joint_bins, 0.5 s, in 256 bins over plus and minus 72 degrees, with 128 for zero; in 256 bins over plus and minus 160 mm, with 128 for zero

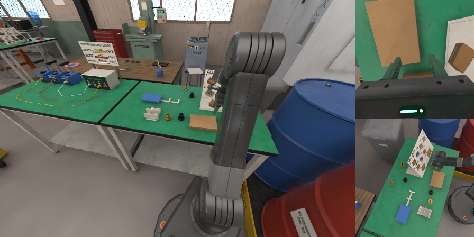R joints -28 35 76 13 65 -94, 543 232 105, -3 21 -98, 89 44 7, 60. Torso joints 405. Base. Camera -102 51 602, 59 44 -68, 60 -80 0

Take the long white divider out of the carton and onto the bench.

144 134 122 112 132 120 140 128 128 128 128
